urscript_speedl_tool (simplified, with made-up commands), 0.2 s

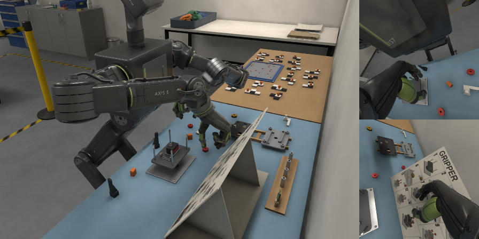R 91 494 704, -15 99 -4, 96 15 24, 30, tips 15 24 124, 24 69 125, 6 69 125, -10 40 67, -21 39 60. L 24 516 937, 1 100 1, 100 -1 -8, 37, tips 15 -21 124, 23 -72 125, 6 -73 125, -10 -40 66, -21 -39 59. Base. Camera 673, -1 50 87, 100 2 0

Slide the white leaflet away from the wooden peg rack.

right: speedl(in_tool([-0.093, 0.025, -0.203, 0.39, 0.15, 0.77]), a=5)
right: rq_move(174)
right: set_thumb([0.000, 0.000, 0.000])
right: set_index([0.000, 0.000, 0.000])
right: set_middle([0.000, 0.000, 0.000])
right: set_ring([0.000, 0.000, 0.000])
right: set_little([0.000, 0.000, 0.000])
left: speedl(in_tool([0.000, 0.000, 0.000, 0.00, 0.00, 0.00]), a=5)
left: rq_move(158)
left: set_thumb([0.000, 0.000, 0.000])
left: set_index([0.000, 0.000, 0.000])
left: set_middle([0.000, 0.000, 0.000])
left: set_ring([0.000, 0.000, 0.000])
left: set_little([0.000, 0.000, 0.000])
set_base([0.000, 0.000, 0.00])
